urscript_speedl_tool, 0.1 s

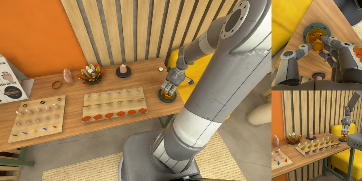R 233 677 481, -7 100 2, -64 -3 -77, 40, tips 0 -29 176, 30 22 176, 0 33 179, -30 21 176. Base. Head -10 56. Camera 772, 0 83 56, 100 0 0

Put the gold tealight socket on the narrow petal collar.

speedl(in_tool([0.001, 0.000, 0.010, 0.00, 0.00, 0.00]), a=5)
rq_move(214)
set_thumb([0.000, -0.011, 0.000])
set_index([0.000, 0.000, 0.000])
set_middle([0.000, -0.010, 0.000])
set_ring([0.000, 0.000, 0.000])
set_base([0.000, 0.000, 0.00])
set_head([0.00, 0.00])
